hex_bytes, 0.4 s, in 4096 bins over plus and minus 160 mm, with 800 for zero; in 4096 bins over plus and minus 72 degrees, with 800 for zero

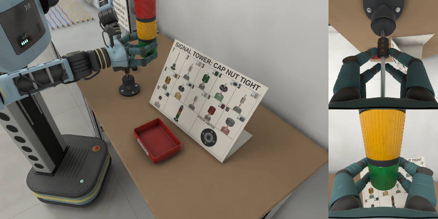R -51 345 643, 87 0 49, 49 0 -87, 48, tips 18 -32 130, 19 33 131, -19 33 131, -19 -32 131. L -165 547 843, 35 73 -58, 86 0 52, 18, tips 18 17 131, 19 -18 131, -19 -9 128, -19 9 128. Base. Camera 691, 0 70 72, 100 0 0

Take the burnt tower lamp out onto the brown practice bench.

800800800800800800B278008008008008008008008008008008008005077FB4D3800800800F86800800800800800800800800800800800800800800800
